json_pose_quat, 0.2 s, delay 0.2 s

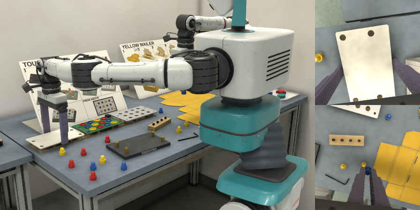R 358 -138 975, 0 0 -100, 0 -100 0, 12. L 615 310 846, 0 0 -100, 99 -12 0, 117. Base. Camera -446 1027 1354, 60 -74 -30, -78 -63 0
{"right": {"position": [0.358, -0.138, 0.975], "rotation": [0.002, 1.000, -0.002, 0.001], "gripper": 0.012}, "left": {"position": [0.615, 0.310, 0.846], "rotation": [0.000, 0.747, 0.665, -0.001], "gripper": 0.117}, "base": [0.000, 0.000, 0.000]}

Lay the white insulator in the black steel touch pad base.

{"right": {"gripper": 0.000}, "left": {"position": [0.614, 0.309, 0.848], "rotation": [0.000, 0.747, 0.665, 0.000], "gripper": 0.105}}
